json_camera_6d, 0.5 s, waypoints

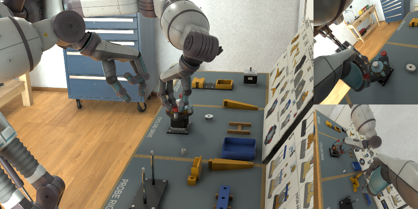R -62 -31 1256, 33 92 22, 85 -39 36, 10, tips 21 36 153, 24 79 155, 9 55 93. L 64 4 1538, 4 93 37, 77 21 -60, 17, tips 21 -38 153, 33 -75 154, 9 -76 154. Base. Camera 691, -4 -93 -37
{"right": {"position": [-0.062, -0.031, 1.256], "rotation": [-0.418, -0.068, 0.906, 0.847, -0.391, 0.361], "gripper": 0.010, "thumb": [0.021, 0.036, 0.153], "index": [0.024, 0.079, 0.155], "middle": [0.009, 0.055, 0.093]}, "left": {"position": [0.064, 0.004, 1.538], "rotation": [0.638, -0.314, 0.703, 0.769, 0.208, -0.604], "gripper": 0.017, "thumb": [0.021, -0.038, 0.153], "index": [0.033, -0.075, 0.154], "middle": [0.009, -0.076, 0.154]}, "base": [0.000, 0.000, 0.000]}

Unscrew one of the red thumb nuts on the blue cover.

{"right": {"position": [-0.062, -0.032, 1.258], "rotation": [-0.418, -0.067, 0.906, 0.847, -0.390, 0.361], "gripper": 0.011, "thumb": [0.021, 0.036, 0.154], "index": [0.024, 0.080, 0.155], "middle": [0.009, 0.055, 0.093]}, "left": {"position": [0.064, 0.004, 1.539], "rotation": [-0.401, -0.327, 0.856, 0.915, -0.185, 0.358], "gripper": 0.001, "thumb": [0.023, -0.053, 0.148], "index": [0.033, -0.069, 0.153], "middle": [0.008, -0.072, 0.152]}, "base": [0.000, 0.000, 0.000]}
